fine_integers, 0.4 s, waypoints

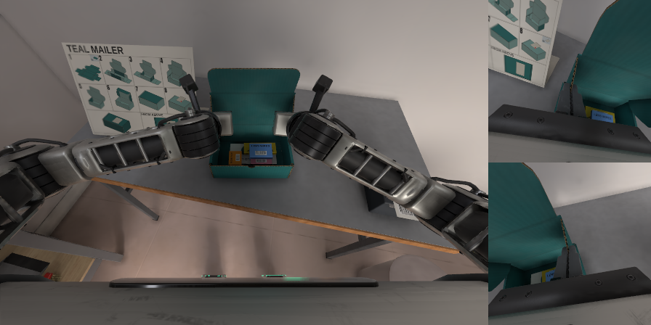R 478 -129 187, 83 -8 -56, -11 -99 -2, 2. L 483 85 187, 83 5 -55, 7 -100 2, 2. Base. Head 0 56. Camera 111 0 520, 56 0 -83, 0 -100 0
47829,-12939,18707,27421,-1650,14628,166,48266,8495,18681,-27517,-1057,-14794,193,0,0,0,-16,9784

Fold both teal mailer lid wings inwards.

45813,-12831,16442,25585,-1522,17762,0,46152,8650,16346,-25729,-1147,-17959,51,-3,-2,-2,-15,9779
